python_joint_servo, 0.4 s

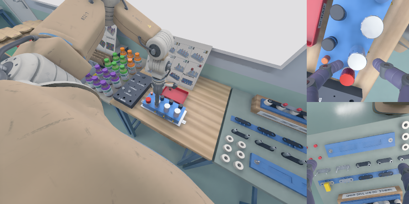R joints 132 3 136 76 53 51 102, 452 -432 275, 0 0 -100, 0 100 0, 126, tips 0 -74 146, 0 74 147. L joints 107 38 -126 117 -61 1 -158, 342 282 84, 0 0 -100, -80 -60 0, 46, tips 0 32 146, 0 -31 146. Torso joints 607. Base. Head 44 55. Camera 69 50 575, 41 40 -82, 70 -72 0
right.servo_j([2.304, 0.044, 2.375, 1.319, 0.925, 0.898, 1.782])
right.gripper.move(0.126)
right.move_thumb(0.000, -0.074, 0.146)
right.move_index(0.000, 0.074, 0.147)
left.servo_j([1.876, 0.660, -2.207, 2.034, -1.065, 0.012, -2.765])
left.gripper.move(0.046)
left.move_thumb(0.000, 0.032, 0.146)
left.move_index(0.000, -0.031, 0.146)
torso.move(0.607)
base.move(0.000, 0.000, 0.000)
head.move(0.769, 0.961)

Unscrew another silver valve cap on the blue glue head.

right.servo_j([2.303, 0.045, 2.376, 1.317, 0.925, 0.899, 1.783])
left.servo_j([1.896, 0.567, -2.158, 2.013, -1.093, 0.072, -2.738])
